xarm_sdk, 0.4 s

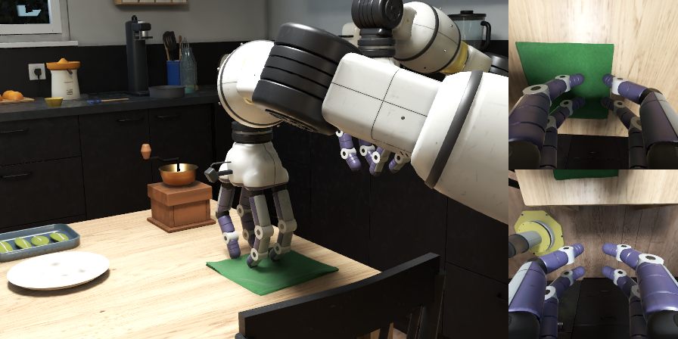R 648 -187 933, 0 0 -100, 90 -44 0, 39, tips 29 -32 234, 29 33 235, -29 33 235, -29 -33 235. L 814 77 776, 0 0 -100, 92 -39 0, 39, tips 29 32 235, 29 -33 235, -29 -32 235, -29 32 234. Camera 131 1174 1232, 51 -83 -21, -85 -52 -2
right.set_servo_cartesian([648.4, -186.9, 932.7, -179.9, 0.1, 64.0])
right.set_gripper_position(166)
right.move_thumb(29.5, -32.4, 234.4)
right.move_index(29.5, 32.6, 234.7)
right.move_middle(-29.5, 32.6, 234.7)
right.move_ring(-29.5, -32.6, 234.7)
left.set_servo_cartesian([814.0, 76.7, 775.7, 179.8, -0.1, 67.3])
left.set_gripper_position(165)
left.move_thumb(29.5, 32.3, 234.7)
left.move_index(29.5, -32.5, 234.6)
left.move_middle(-29.5, -32.4, 234.7)
left.move_ring(-29.5, 32.2, 234.4)

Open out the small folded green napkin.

right.set_servo_cartesian([648.6, -186.6, 932.0, -179.9, 0.1, 64.0])
right.set_gripper_position(168)
right.move_thumb(29.5, -32.3, 234.3)
right.move_index(29.5, 33.0, 234.8)
right.move_middle(-29.5, 33.1, 234.8)
right.move_ring(-29.5, -33.0, 234.8)
left.set_servo_cartesian([807.7, 29.2, 771.6, 180.0, 0.0, 65.1])
left.set_gripper_position(177)
left.move_thumb(29.4, 33.3, 235.2)
left.move_index(29.5, -33.3, 234.3)
left.move_middle(-29.5, -33.5, 234.7)
left.move_ring(-29.5, 34.1, 235.3)
